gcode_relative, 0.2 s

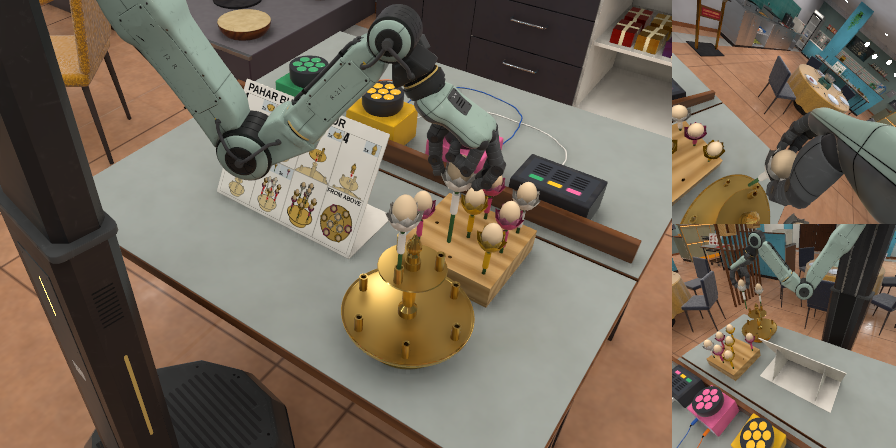R 387 -487 407, 1 1 -100, 36 -93 -1, 50, tips 20 21 149, 31 90 150, 8 90 149, -13 51 67. Base. Camera -371 -978 1060, 52 54 -66, 72 -69 0

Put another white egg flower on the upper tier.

G91 G1 X-17.1 Y-2.4 Z-5.2 A-0.1 B0.1 C-1.3 S34.8
